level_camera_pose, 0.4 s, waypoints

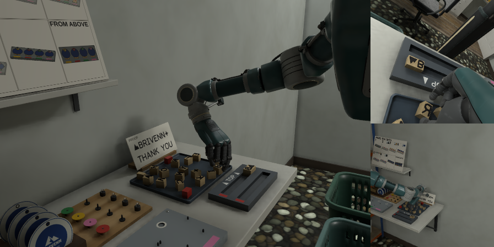R 89 377 822, 0 100 0, 61 0 -79, 19, tips 15 23 124, 15 71 125, 7 43 74, -10 41 65, -21 39 59. Base. Camera 412, -1 29 96, 100 3 0
R522594456500600500561500421019t500500500i500500500m500500500r500500500l500500500 B500500500

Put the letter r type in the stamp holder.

R522595456500600500560500420014t500505500i500496500
